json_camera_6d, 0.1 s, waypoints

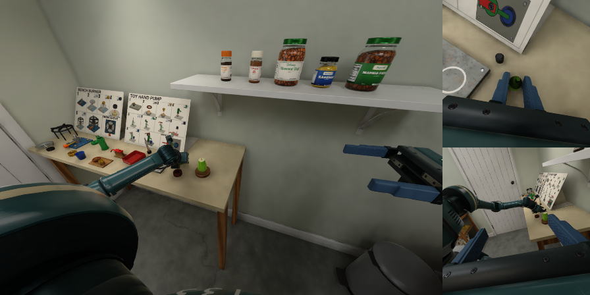R 283 34 295, -95 -11 30, 31 -49 81, 110. L -207 67 750, -4 19 98, 100 -4 5, 25. Base. Camera 1276, 0 -83 -56
{"right": {"position": [0.283, 0.034, 0.295], "rotation": [-0.055, -0.864, -0.501, 0.311, -0.492, 0.814], "gripper": 0.110}, "left": {"position": [-0.207, 0.067, 0.750], "rotation": [-0.046, -0.981, 0.190, 0.998, -0.037, 0.050], "gripper": 0.025}, "base": [0.000, 0.000, 0.000]}

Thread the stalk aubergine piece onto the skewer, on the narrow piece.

{"right": {"position": [0.283, 0.034, 0.295], "rotation": [-0.055, -0.864, -0.501, 0.311, -0.492, 0.814], "gripper": 0.110}, "left": {"position": [-0.201, 0.056, 0.739], "rotation": [-0.047, -0.981, 0.190, 0.998, -0.038, 0.050], "gripper": 0.015}, "base": [-0.001, 0.000, 0.000]}
